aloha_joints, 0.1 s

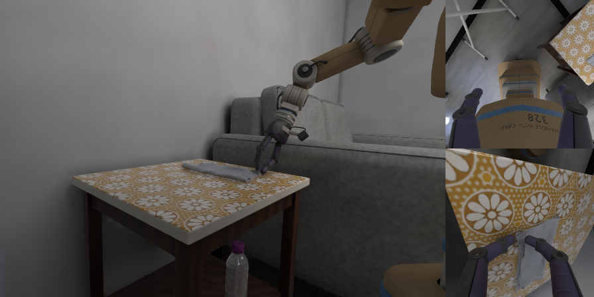R joints 111 125 -123 103 -47 10 25, 210 -566 523, 44 20 -88, 63 63 46, 16, tips 0 -16 146, 0 16 146. L joints 169 -11 -104 82 -66 70 -80, 284 -10 919, 0 0 -100, 0 -100 0, 126, tips 0 75 146, 0 -74 147. Torso joints 209. Camera 386 98 650, -9 -99 -11, -100 9 3
[2.955, -0.187, -1.814, 1.439, -1.160, 1.226, -1.389, 1.00, 0.000, 0.075, 0.146, 0.000, -0.074, 0.147, 1.932, 2.183, -2.147, 1.799, -0.829, 0.177, 0.431, 0.13, 0.000, -0.016, 0.146, 0.000, 0.016, 0.146, 0.209]

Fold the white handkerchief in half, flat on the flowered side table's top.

[2.955, -0.187, -1.814, 1.439, -1.160, 1.226, -1.389, 1.00, 0.000, 0.075, 0.146, 0.000, -0.074, 0.147, 1.930, 2.184, -2.141, 1.803, -0.832, 0.176, 0.434, 0.13, 0.000, -0.017, 0.146, 0.000, 0.017, 0.146, 0.209]
